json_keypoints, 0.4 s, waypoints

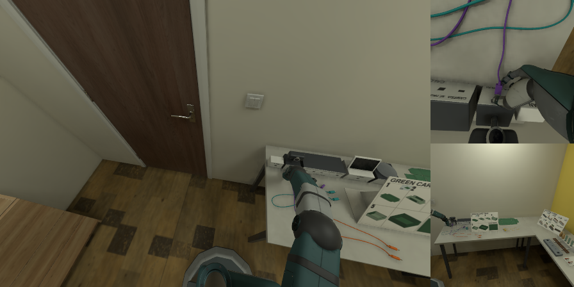R 320 726 55, 46 80 -38, -34 -24 -91, 9, tips 18 38 124, 23 82 126, 5 41 64. Base. Head 100 54. Camera -73 245 878, -10 58 -81, 98 17 0
{"arm": {"points": [265.3, 629.2, 100.9, 324.8, 729.2, 68.1, 315.1, 722.3, 42.0], "thumb": [17.8, 37.6, 124.3], "index": [23.2, 81.8, 125.8], "middle": [5.1, 40.8, 64.0]}, "base": [0.0, 0.0, 0.000], "head": [1.745, 0.944]}

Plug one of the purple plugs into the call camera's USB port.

{"arm": {"points": [265.3, 630.7, 100.0, 324.0, 729.9, 65.1, 317.3, 725.4, 46.8], "thumb": [13.8, 50.5, 120.1], "index": [23.3, 81.9, 125.8], "middle": [5.1, 40.7, 64.0]}, "base": [-0.2, 0.0, 0.000]}
